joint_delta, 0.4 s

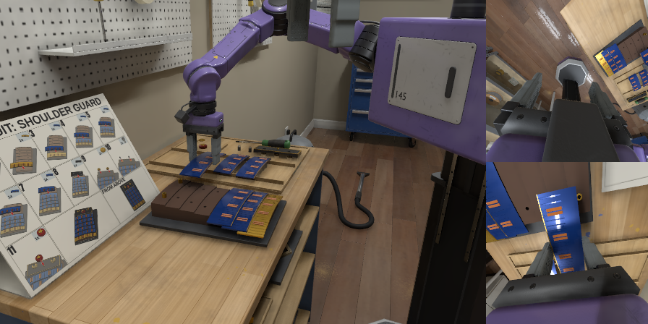R joints 122 55 38 100 84 75 -38, 505 -332 97, 0 0 -100, 77 -64 0, 56. L joints 165 7 22 84 20 -102 53, 485 157 434, 0 0 -100, 0 -100 0, 94. Torso joints 736. Base. Camera 762 610 462, -34 -87 -36, -93 36 1

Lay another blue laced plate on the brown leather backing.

R449392560501521481604488 B500500500
